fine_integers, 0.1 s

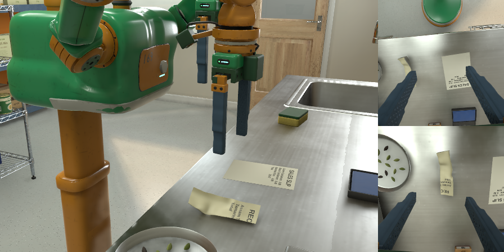R 370 -184 155, 0 1 -100, 10 100 1, 80. L 277 -37 225, 0 0 -100, 0 100 0, 80. Camera 542 -748 374, -38 87 -33, 91 40 1
36980,-18384,15469,-1500,-31355,-161,8000,27693,-3667,22488,28,-31395,-25,8000

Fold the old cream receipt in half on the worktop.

done
